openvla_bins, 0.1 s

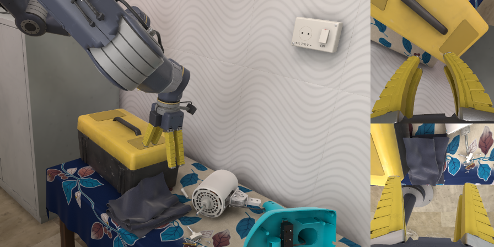R -67 94 1061, -13 90 42, 59 41 -70, 110. L -199 -138 1360, -10 92 38, -99 -14 8, 47. Camera 695, 8 -93 -37

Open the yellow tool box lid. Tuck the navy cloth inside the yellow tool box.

125 148 134 127 128 130 255 122 134 125 105 107 112 106
